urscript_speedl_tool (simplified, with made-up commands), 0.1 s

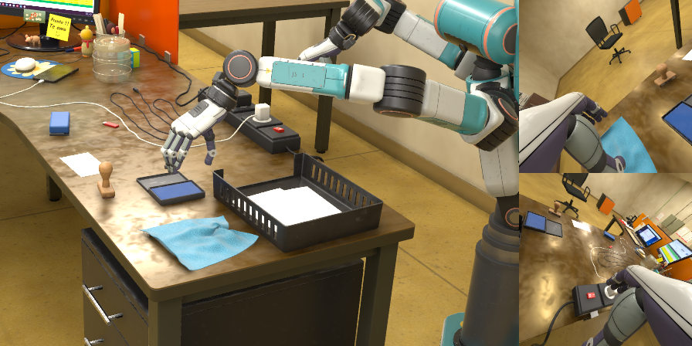R 167 687 2070, 0 100 0, -96 0 26, 93, tips 15 -10 122, 21 103 119, 4 105 123, -13 105 119, -28 101 98. L -107 711 1629, 0 100 0, 89 0 46, 71, tips 15 -4 122, 21 -90 123, 4 -90 123, -13 -91 119, -28 -91 104. Camera 858, 2 41 91, 100 -5 0

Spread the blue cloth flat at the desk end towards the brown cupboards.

right: speedl(in_tool([0.016, -0.020, -0.002, 0.00, 0.00, -0.03]), a=5)
right: rq_move(0)
right: set_thumb([0.000, 0.000, 0.000])
right: set_index([0.000, 0.000, 0.000])
right: set_middle([0.000, 0.000, 0.000])
right: set_ring([0.000, 0.000, 0.000])
right: set_little([0.000, 0.000, 0.000])
left: speedl(in_tool([-0.056, 0.045, 0.034, 0.00, -0.02, 0.66]), a=5)
left: rq_move(109)
left: set_thumb([0.000, -0.035, 0.000])
left: set_index([0.000, 0.036, -0.009])
left: set_middle([0.000, 0.035, 0.000])
left: set_ring([0.000, 0.034, 0.000])
left: set_little([0.000, 0.035, 0.012])
